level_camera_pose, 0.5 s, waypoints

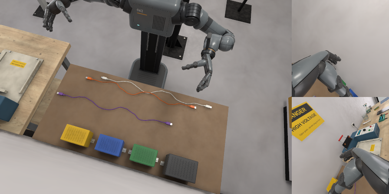R -384 647 625, 23 25 -94, -96 21 -18, 96, tips 17 -13 122, 29 106 123, 6 107 125, -18 107 121. L 248 693 375, -84 23 -49, -50 3 87, 96, tips 17 13 122, 29 -106 123, 6 -107 125, -18 -107 121. Base. Camera 1085, 5 93 37, 100 -5 0
R404662406523525406404521482096t500500500i500500500m500500500r500500500 L562673344416523451450503587096t500500500i500500500m500500500r500500500 B500500500

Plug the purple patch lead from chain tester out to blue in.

R404662407523524406404520482096 L563673345416522451450503586096 B525499465
